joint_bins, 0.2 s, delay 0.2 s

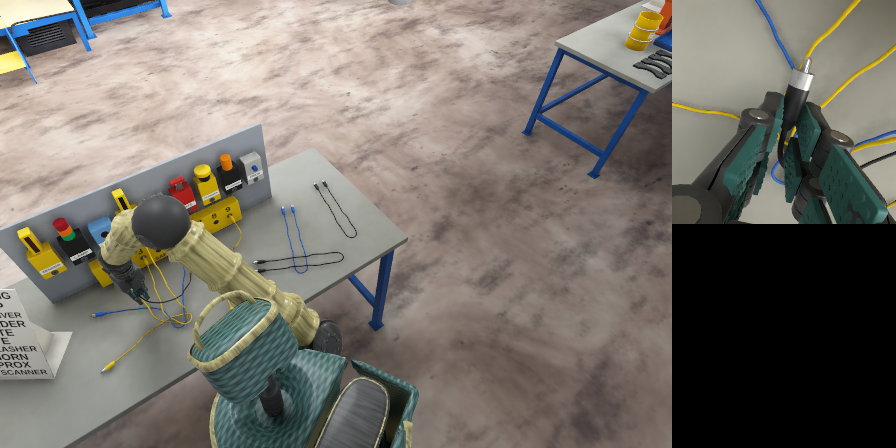R joints 147 -7 -2 108 11 -38 7, 717 -192 131, 2 -1 -100, -22 -98 1, 13. Torso joints 555. Base. Camera -204 239 1433, 27 -59 -76, -90 -43 1

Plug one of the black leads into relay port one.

109 127 119 106 136 123 140 0 128 128 128 128
